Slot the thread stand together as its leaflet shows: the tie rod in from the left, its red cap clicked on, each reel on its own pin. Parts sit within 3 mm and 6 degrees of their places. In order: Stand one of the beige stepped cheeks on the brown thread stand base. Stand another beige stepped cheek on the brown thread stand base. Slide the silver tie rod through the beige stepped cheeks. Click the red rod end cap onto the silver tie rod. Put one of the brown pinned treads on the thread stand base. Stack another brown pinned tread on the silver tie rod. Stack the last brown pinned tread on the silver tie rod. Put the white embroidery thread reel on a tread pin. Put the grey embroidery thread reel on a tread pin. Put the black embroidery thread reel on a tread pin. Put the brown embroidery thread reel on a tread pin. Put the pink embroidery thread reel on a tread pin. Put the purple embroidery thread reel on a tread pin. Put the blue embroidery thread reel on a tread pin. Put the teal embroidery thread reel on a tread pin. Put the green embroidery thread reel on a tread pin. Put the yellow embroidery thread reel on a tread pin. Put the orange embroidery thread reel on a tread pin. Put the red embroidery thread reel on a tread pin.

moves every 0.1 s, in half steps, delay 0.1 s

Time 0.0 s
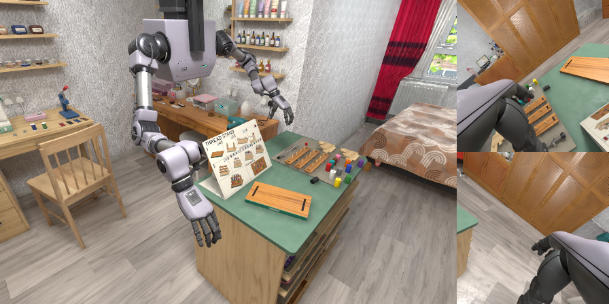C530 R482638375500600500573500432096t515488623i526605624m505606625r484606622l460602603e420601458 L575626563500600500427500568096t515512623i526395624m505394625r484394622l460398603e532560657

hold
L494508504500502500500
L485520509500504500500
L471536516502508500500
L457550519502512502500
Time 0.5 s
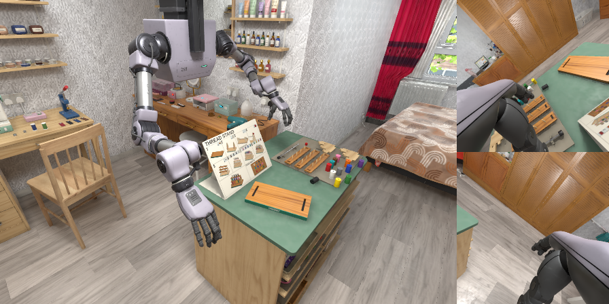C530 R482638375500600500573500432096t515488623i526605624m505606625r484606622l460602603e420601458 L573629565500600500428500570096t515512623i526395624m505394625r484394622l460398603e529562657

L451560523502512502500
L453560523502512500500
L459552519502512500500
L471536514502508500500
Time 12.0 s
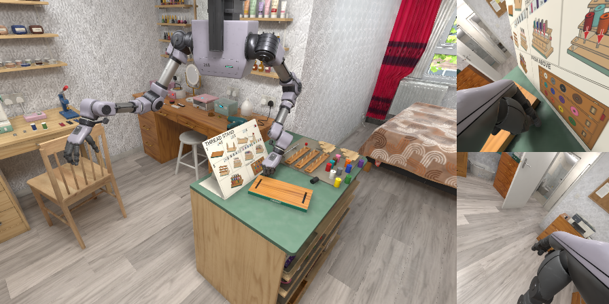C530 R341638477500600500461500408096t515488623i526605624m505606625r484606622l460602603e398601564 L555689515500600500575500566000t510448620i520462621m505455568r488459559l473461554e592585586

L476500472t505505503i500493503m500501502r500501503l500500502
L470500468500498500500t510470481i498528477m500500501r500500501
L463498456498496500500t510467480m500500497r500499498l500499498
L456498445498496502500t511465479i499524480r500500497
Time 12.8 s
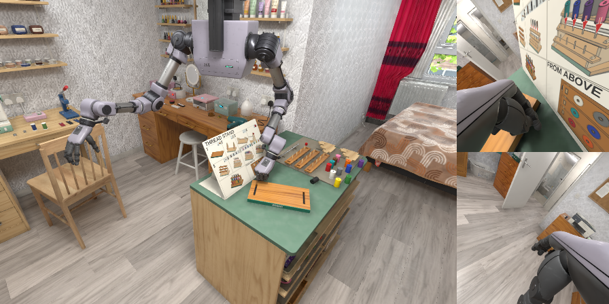C530 R341638478500600500461500408096t515488623i526605624m505606625r484606622l460602603e398601564 L544689502500600501572499569000t510448620i519469617m505455566r488458557l472460553e581596582

L472494438498496500500t510473484m500500497
L476496439498496500500
L476496435m500500498
L480494433496498500500
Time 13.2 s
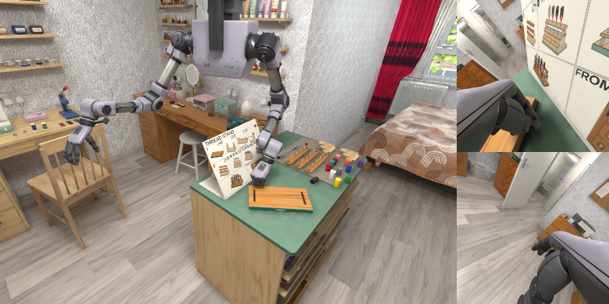C530 R341638478500600500461500408096t515488623i526605624m505606625r484606622l460602603e398601564 L538690492500600501570499571000t510448619i519469617m505455564r488457556l472459551e575602576

L482494433498496500500
L483494431498496500500
L487494429496496500500
L491494430
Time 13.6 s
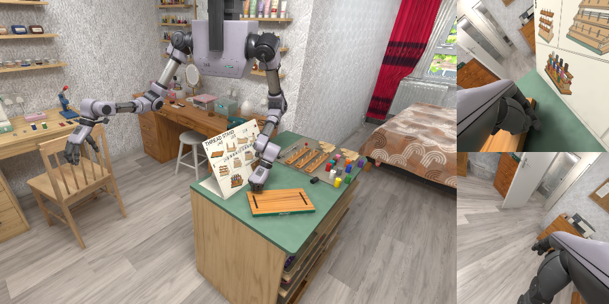C530 R341638478500600500461500408096t515488623i526605624m505606625r484606622l460602603e398601564 L534690481500600502568499573000t510447619i519469617m505455563r488457556l472459551e571607568

L494494434498498500500
L498494434498496500500
L500494434
L502494438496498498500i499519484
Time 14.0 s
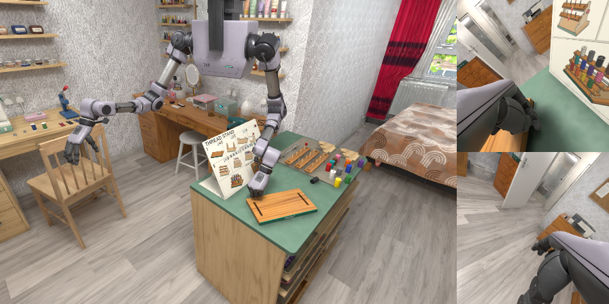C530 R341638477500600500461500408096t515488623i526605624m505606625r484606622l460602603e398601564 L533690469499600502567499575000t510446619i519468617m505454563r488457556l472459551e568610559

L504494444496496498500t506500501i501493504m500501502r500501501l500501501
L503494462m500501503r500501503l500501502
L505496478t505502502i501494504m500501504r500501504l500501503
Lt508472483i498522483m500501501r500500501l500501501
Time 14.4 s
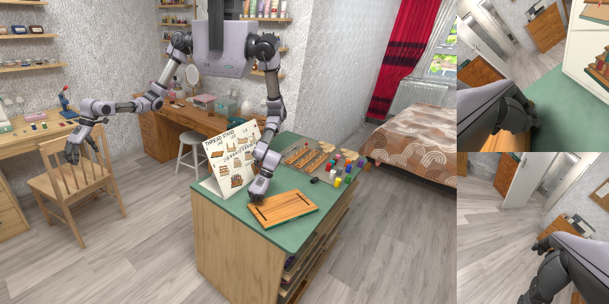C530 R341638477500600500461500408096t515488623i526605624m505606625r484606622l460602603e398601564 L532689462500600501565500576000t511449621i520464620m505455565r488458558l472460553e567612552

Lt504509504i501487506m500500501r500500501l500501501
Lm500501503r500501502l500501502
Lm500501505r500502504l500501504
L506496496t509471481i498524481m500500502r500501501l500500501
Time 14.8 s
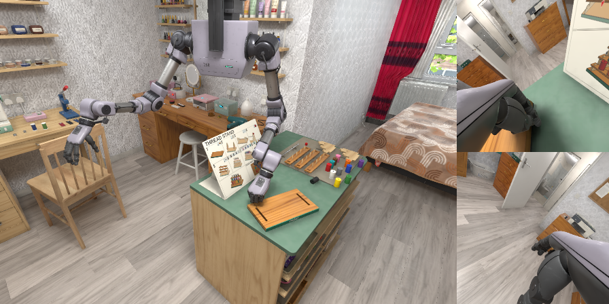C530 R341638477500600500461500408096t515488623i526605624m505606625r484606622l460602603e398601564 L532689461500600500565500576000t511449621i520462621m505456568r488459561l473462555e567612551

L500488502500498500500i498525481m500499498r500499498l500499498
L496476500500496500500t509472482i498522483m500500497r500500497l500500498
L496462476500488500500t510476485m500500497r500499497l500499498
L501460448500478500500t510478486i499518486m500500498r500499497l500499498
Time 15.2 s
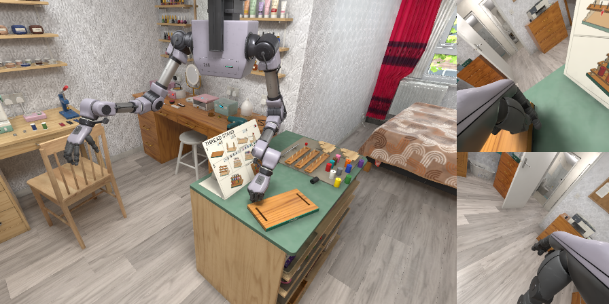C530 R341638477500600500461500408096t515488623i526605624m505606625r484606622l460602603e398601563 L532686462500600501563499577000t510444618i519467617m505454567r488459559l473461554e567612553

L505470418498470500500m500500498
L506490405500464500500t509479487m500500498r500499498l500499498
L505498401500462500500t508485493i499513491m500501498r500499500l500500499
L505498399498462498500t509481490i499517487
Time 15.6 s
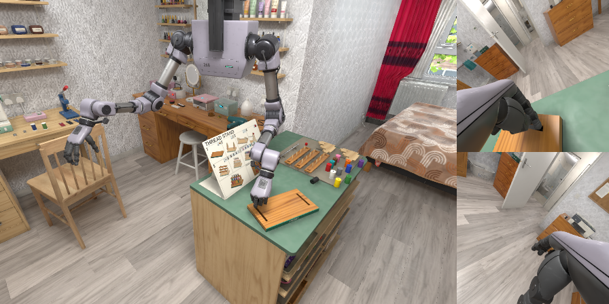C530 R341638477500600500461500408096t515488623i526605624m505606625r484606622l460602603e398601564 L533681444499600501543500590000t510442617i519467618m505453566r488457556l472460552e563613543

L505500401498462498500t508483491i499516488
L504504408500464498500t505515507i501484507m500503500r500501502l500501502
L505514429500472498500m500503503r500502505l500501504
L505528454498482498500t505512505m500503505r500502506l500501505
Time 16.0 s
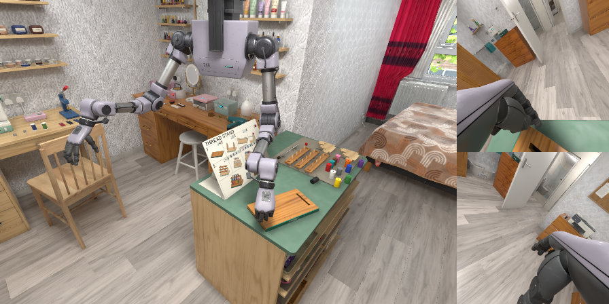C530 R341638477500600500461500408096t515488623i526605624m505606625r484606622l460602603e398601564 L534682423499600501518499598000t510449621i520461621m505455567r488458558l473461553e554613526

L503540480498490498500t510470481i498527479m500501503r500501503l500501503
L502540496m500500498r500499498l500500498
L500524502t509472482i498524481r500500497l500500498
Lt510476485i499519485m500500497r500500497l500500498
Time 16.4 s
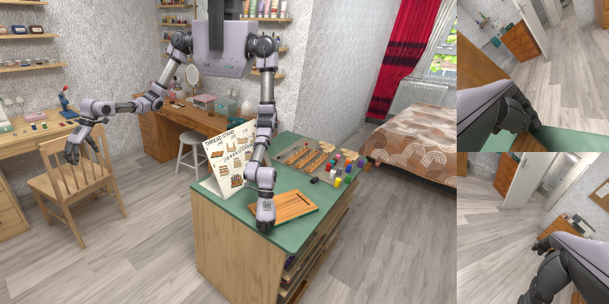C530 R341638477500600500461500408096t515488623i526605624m505606625r484606622l460602603e398601564 L534689419500600500512500599000t510444618i519467617m505455568r488459561l473462555e549612518

L500500500t510478486i499518486m500500497r500499497l500499498
Lm500500497r500499497
L502500502t509479487l500499498
L508500505t507487494i499512492m500501498
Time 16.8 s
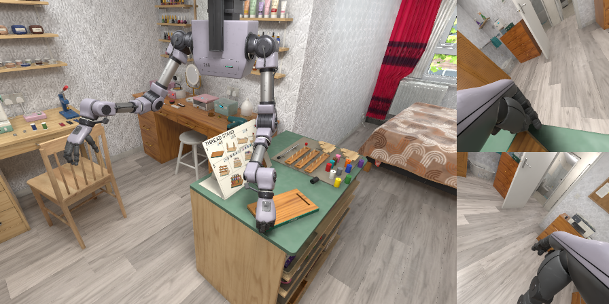C530 R341638477500600500461500408096t515488623i526605624m505606625r484606622l460602603e398601564 L534689419500600500512500599000t510442617i519467618m505453567r488458557l472461553e548612518

L515500511t508483491i499516488
L521500513500498500500t508485492i499515489
L525500508500496500500t505514507i501486507m500503500r500501503l500501502
L530500504500492500500t505515507i501484507m500503503r500501505l500501504
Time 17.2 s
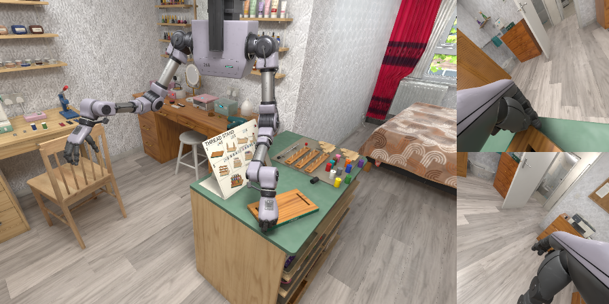C530 R341638477500600500461500408096t515488623i526605624m505606625r484606622l460602603e398601564 L537689421500600500511500599000t511443618i519465619m505453567r488458557l472461552e551613520

L543504507502490498500
L555506512502488498500t508475483i498527479m500501499r500499500l500499500
L563508516502486498500i498528479m500500497r500499497l500499498
L565510518502486498500t508478485i498527479m500500497
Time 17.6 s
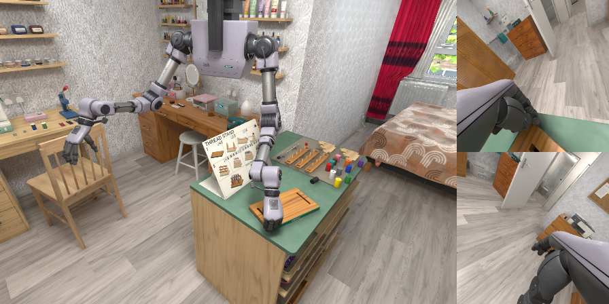C530 R340638477500600500461500408096t515488623i526605624m505606625r484606622l460602603e398601564 L543688420499600499503501600000t512442617i520463620m505454568r488458560l473461554e554612521

L563510520504486498500t508481488m500500498r500499497l500499498
L564510522504484498500l500499498
L564510522502484498500r500499498
L564510524502484496500l500500499
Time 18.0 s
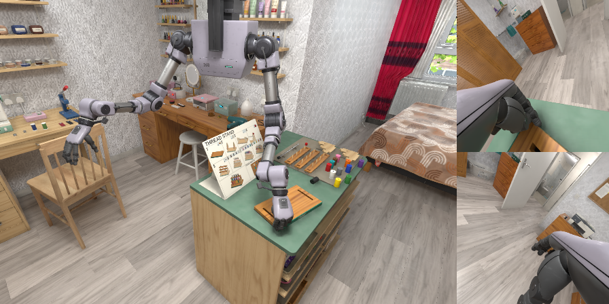C530 R340638477500600500461500408096t515488623i526605624m505606625r484606622l460602603e398601564 L553688421498600499492501600000t511441616i520463620m505453567r488457557l472460552e559612522

L564510526504484496500
L560510526504486498500
L558510528504486498500
L556510528504486498500
